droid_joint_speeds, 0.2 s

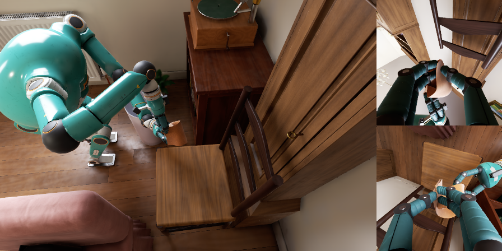R joints 148 92 -92 105 89 -101 -65, 557 -380 830, 17 -32 -93, -25 90 -35, 0, tips 0 -13 143, 12 2 144, -12 4 145. L joints 91 -9 -57 39 -119 -39 54, 595 -345 702, 59 -70 41, 69 70 18, 3, tips 0 11 145, 12 -10 146, -12 -7 147. Torso joints 194. Camera 601 -812 1502, 6 55 -84, 100 -10 0

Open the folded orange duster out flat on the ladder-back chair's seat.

[0.00, 0.00, 0.00, 0.00, 0.00, 0.00, 0.00, 1.00, 0.000, 0.000, 0.000, 0.000, 0.000, 0.000, 0.000, 0.000, 0.000, 0.00, 0.00, 0.00, 0.00, 0.00, 0.00, 0.00, 1.00, 0.000, -0.012, 0.000, 0.000, 0.011, 0.000, 0.000, 0.014, 0.000, 0.000]
